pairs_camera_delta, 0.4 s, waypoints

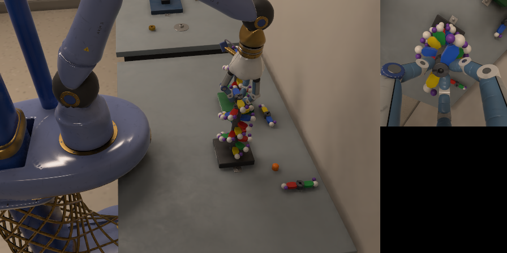R 139 -80 1044, -5 69 72, 99 -7 14, 19, tips 0 -22 146, 14 8 145, -11 8 145. Base. Camera 1675, 0 -72 -69

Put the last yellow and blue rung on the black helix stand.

position x=+0 y=+3 z=+3 rotation rx=+0.0 ry=+0.0 rz=+0.0 grip=-15 thumb thumb_x=+0 thumb_y=+11 thumb_z=-5 index index_x=+2 index_y=-3 index_z=+0 middle middle_x=+0 middle_y=-7 middle_z=-2 | base forward=+0 left=+0 turn_left=+0.0
